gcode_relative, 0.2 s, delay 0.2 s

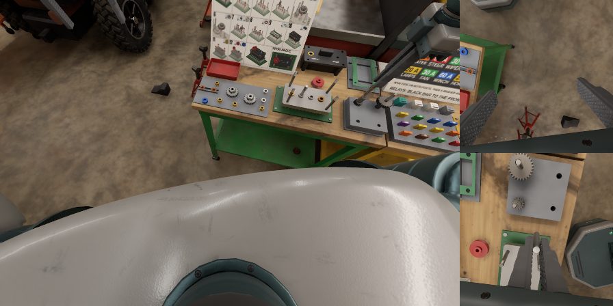R 407 -547 183, -1 0 -100, -91 41 0, 11. L 657 267 294, 0 0 -100, 0 100 0, 128. Head -10 69. Camera 110 -11 553, 35 -6 -93, -17 -98 0

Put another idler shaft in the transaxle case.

T1 G91 G1 X22.5 Y34.5 Z-4.8 A0.0 B0.0 C0.0 S0.0
T2 G91 G1 X-0.1 Y0.1 Z0.0
